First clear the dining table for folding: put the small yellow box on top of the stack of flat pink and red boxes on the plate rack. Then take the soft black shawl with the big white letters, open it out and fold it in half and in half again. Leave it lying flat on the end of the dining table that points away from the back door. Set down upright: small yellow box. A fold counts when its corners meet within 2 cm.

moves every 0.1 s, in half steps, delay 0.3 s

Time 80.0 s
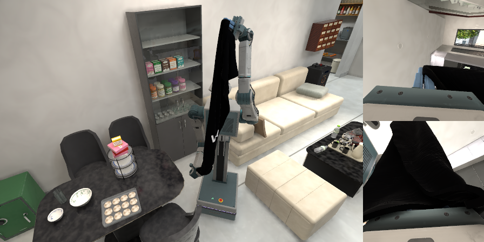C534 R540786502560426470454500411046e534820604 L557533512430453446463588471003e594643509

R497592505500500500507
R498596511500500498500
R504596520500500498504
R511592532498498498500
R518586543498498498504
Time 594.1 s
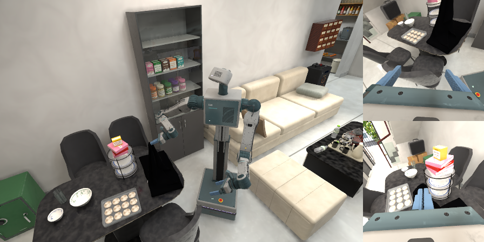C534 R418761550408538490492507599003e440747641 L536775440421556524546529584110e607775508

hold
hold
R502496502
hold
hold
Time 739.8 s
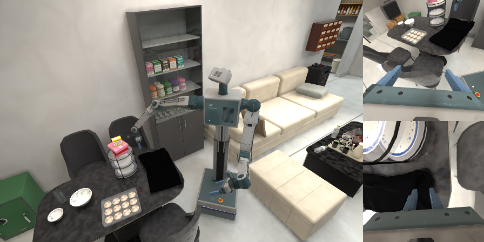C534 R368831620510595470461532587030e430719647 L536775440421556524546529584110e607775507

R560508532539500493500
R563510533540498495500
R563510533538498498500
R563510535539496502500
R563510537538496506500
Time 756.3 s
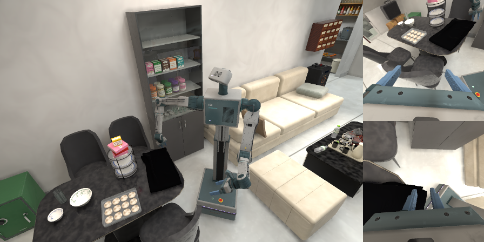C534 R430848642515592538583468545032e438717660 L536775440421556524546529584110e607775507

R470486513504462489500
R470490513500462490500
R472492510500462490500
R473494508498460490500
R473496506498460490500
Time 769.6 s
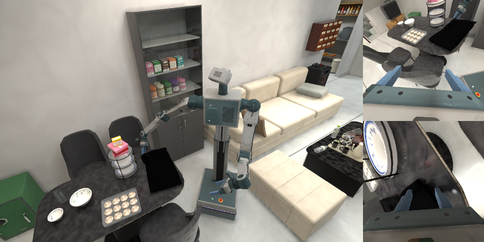C534 R373854621492579439510562578056e445751645 L536775440421556524546529584110e607775507

hold
hold
hold
hold
hold
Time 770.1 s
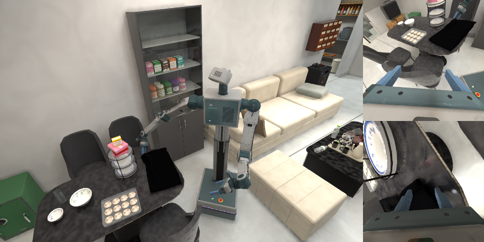C534 R373854622492579439509561578056e445751645 L536775440421556524546529584110e607775507

R499496494
R495496487
R495496479
R497496478
R500490482
R501484487500500500494
R502480491
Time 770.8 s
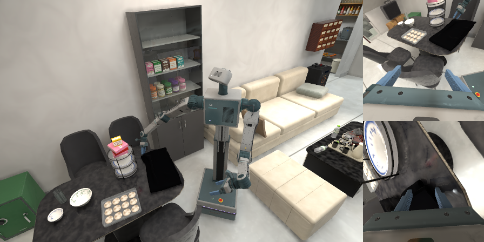C534 R372854620492579439509561578056e445752643 L536775440421556524546529584110e607775507

R503482493
hold
hold
hold
R502494502500500500490
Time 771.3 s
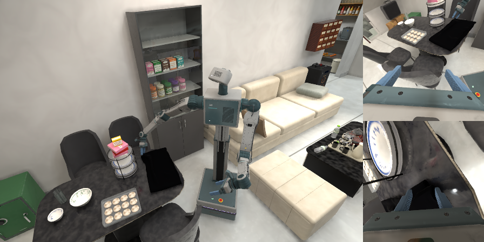C534 R372853617492579439510561578056e444749646 L536775440421556524546529584110e607775507

hold
hold
R504494499
hold
hold
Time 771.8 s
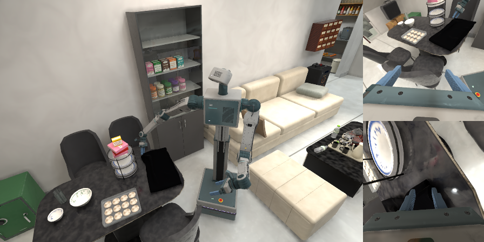C534 R372852616492579439510561579040e444748647 L536775440421556524546529584110e607775507

R502496502
hold
R502496502500500500490
R502498502
R503500503498500500478
R503502505
R504504507500500500482
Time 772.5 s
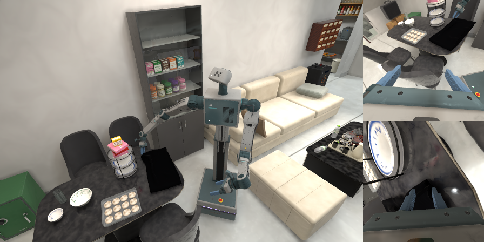C534 R372852616493579439510561579040e444748647 L536775440421556524546529584110e607775507

R504504509
R504504509
hold
hold
hold
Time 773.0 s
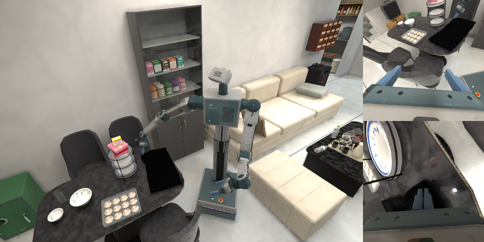C534 R372853617493579439510561578003e444750645 L536775440421556524546529584110e607775507

R504496501
hold
hold
R502496502
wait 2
R502482500
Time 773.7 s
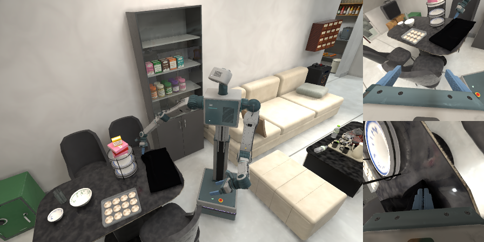C534 R372854618493579439510561578003e444751644 L536775440421556524546529584110e607775507

R502466498
R503456493
R502454491
R501460487
R497464488
R495476487
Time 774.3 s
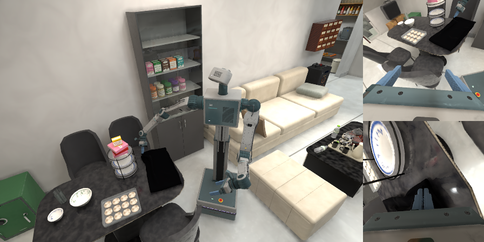C534 R372850618493579439510561579003e443745649 L536775440421556524546529584110e607775507

R495486489
R496494493
hold
hold
hold
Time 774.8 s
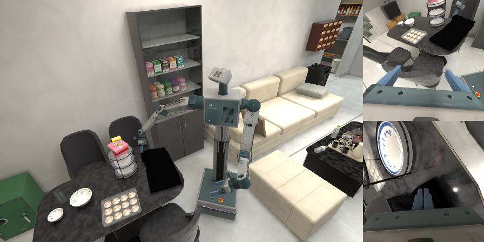C534 R371844615493579439510561578003e441738652 L536775440421556524546529584110e607775507

R502502500
R499510496
R500522492
R502528491
R505532493
R505530495
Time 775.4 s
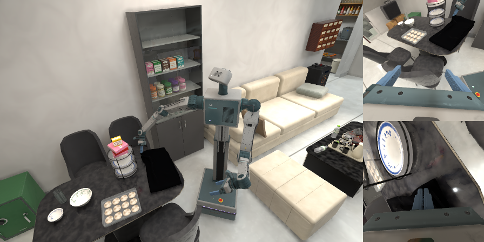C534 R370845614493579439510561578003e441740651 L536775440421556524546529584110e607775507

R505520497
R504508499
hold
hold
hold
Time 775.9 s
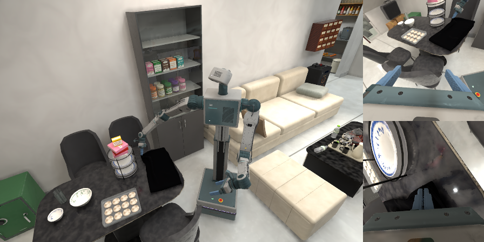C534 R370852613493579439510561578003e443749645 L536775440421556524546529584110e607775507

R501492496500500500511
R502488491500500500528
R501484485
R501484485
hold
hold
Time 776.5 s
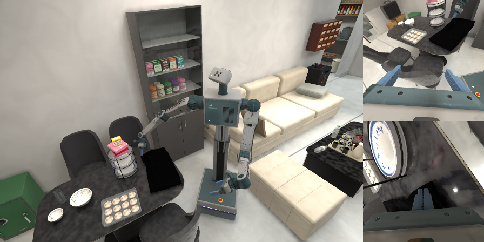C534 R370852612493579439510561578003e443749645 L536775440421556524546529584110e607775507

R504494507
R506492517
R506488529
R508486535
R509478541
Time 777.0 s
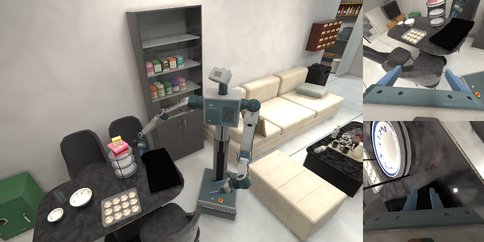C534 R370850610493579439510561578031e442747646 L536775440421556524546529584110e607775507

R509474543
R507476533
hold
hold
hold
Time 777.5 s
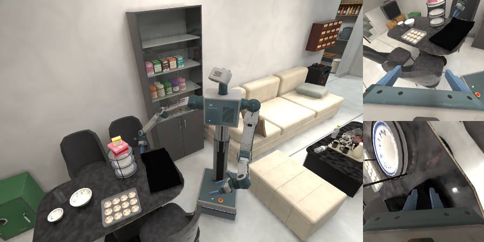C534 R371848617493579439510561578031e442743650 L536775440421556524546529584110e607775507

hold
R507488494508488500500
R510480492518474498500
R513472487526466496500
R516472488530464496500
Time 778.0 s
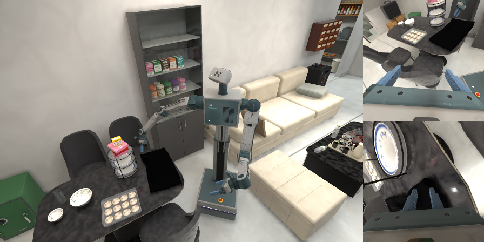C534 R371846620493579439510561578031e442741652 L536775440421556524546529584110e607775507

R518474488530464496500
R518476490530464496500
R522478489528464498500
R522478489528464498500
R526480486528464498500
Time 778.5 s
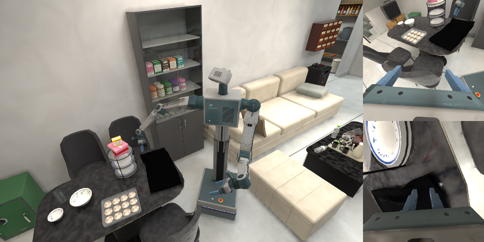C534 R373842617507589454492546588031e437732651 L536775440421556524546529584110e607775507

R529482483528464498500
R533486481529464500500
R536488478529462502500
R540492477527462502500
R542494476526462505500
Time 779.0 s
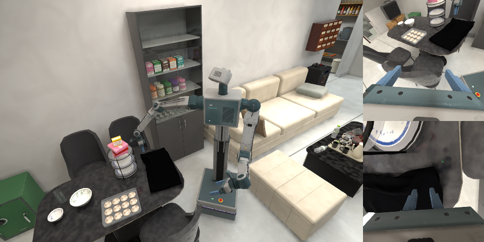C534 R377838614517595475471529591031e432724648 L536775440421556524546529584110e607775507

R544496476524462507500
R544496476524462509500
R546496478523460509500
R549496481521460512500
R550496485519460512500
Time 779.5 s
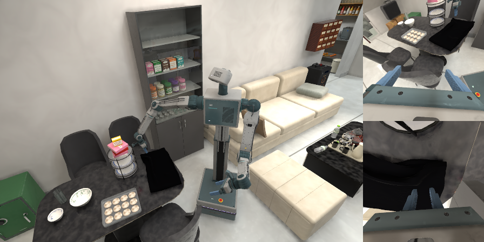C534 R386837609518598503443508582031e429720645 L536775440421556524546529584110e607775507

R553498488517460513500
R554498494515460513500
R556498496512458516500
R557498498510458516500
R557498498508458517500
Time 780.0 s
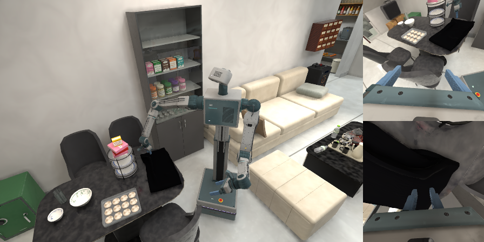C534 R396837604505597522421490561031e429719645 L536775440421556524546529584110e607775507

R557500500506458517500
R557500500502458518500
R556502502498458519500
R553502501494458520500
R549504501492460520500
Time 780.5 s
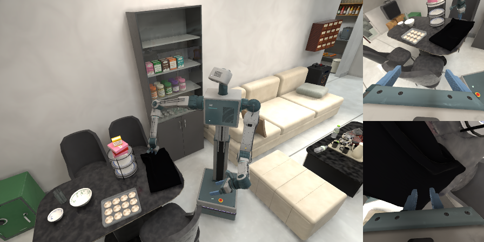C534 R407838604487595528409478535031e431720649 L536775440421556524546529584110e607775508

R543506501490460521500
R540510504488462521500
R536512504486462521500
R535512509486462521500
R534512513489460523500
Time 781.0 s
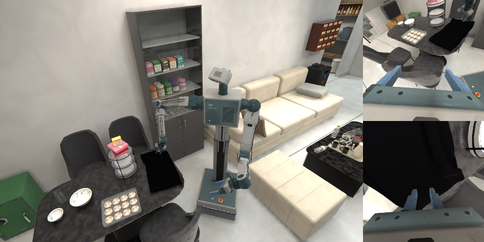C534 R419839604464592517407463504031e438724658 L536775440421556524546529584110e607775507

R537512519491460524500
R539512520493460524500
R544512523495460524500
R546512525497464523500
R537508519500474516500
